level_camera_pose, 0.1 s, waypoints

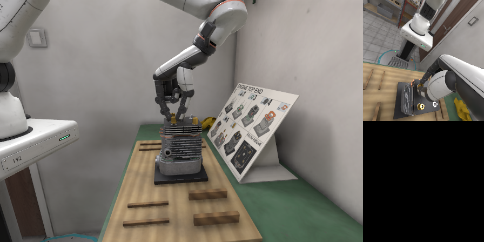R -24 135 533, 0 100 -1, -93 0 36, 0, tips 21 51 176, 23 80 177, 9 62 102, -14 57 91, -30 56 81. Base. Camera 1144, 0 28 96, 100 1 0
R494534383500600499407500536000t500500500i500500500m500500500r500500500l500500500 B500500500

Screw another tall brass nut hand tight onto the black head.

R494534383501600500443500582000t503521493i504480492m500500494r500500496l501501496
